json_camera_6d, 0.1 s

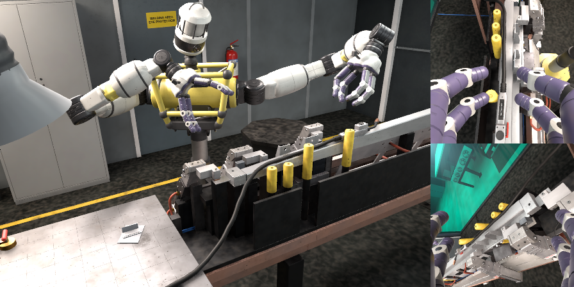R -21 -152 1558, 67 72 -21, -65 69 32, 202, tips 29 -117 235, 29 117 235, -29 117 234, -29 -116 235. L 630 -221 1645, -48 87 6, -47 -32 82, 53, tips 29 40 234, 29 -39 235, -29 -39 235, -29 39 235. Camera 938, -5 -92 -40
{"right": {"position": [-0.021, -0.152, 1.558], "rotation": [-0.373, 0.074, -0.925, -0.647, 0.694, 0.316], "gripper": 0.202, "thumb": [0.029, -0.117, 0.235], "index": [0.029, 0.117, 0.235], "middle": [-0.029, 0.117, 0.234], "ring": [-0.029, -0.116, 0.235]}, "left": {"position": [0.630, -0.221, 1.645], "rotation": [-0.740, -0.367, -0.563, -0.470, -0.316, 0.824], "gripper": 0.053, "thumb": [0.029, 0.040, 0.234], "index": [0.029, -0.039, 0.235], "middle": [-0.029, -0.039, 0.235], "ring": [-0.029, 0.039, 0.235]}}

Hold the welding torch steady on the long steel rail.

{"right": {"position": [0.024, -0.170, 1.583], "rotation": [-0.295, 0.057, -0.954, -0.568, 0.792, 0.223], "gripper": 0.202, "thumb": [0.029, -0.117, 0.235], "index": [0.029, 0.117, 0.235], "middle": [-0.029, 0.117, 0.234], "ring": [-0.029, -0.116, 0.235]}, "left": {"position": [0.667, -0.206, 1.672], "rotation": [-0.781, -0.291, -0.552, -0.462, -0.325, 0.825], "gripper": 0.053, "thumb": [0.029, 0.039, 0.234], "index": [0.029, -0.040, 0.235], "middle": [-0.029, -0.040, 0.235], "ring": [-0.029, 0.040, 0.235]}}
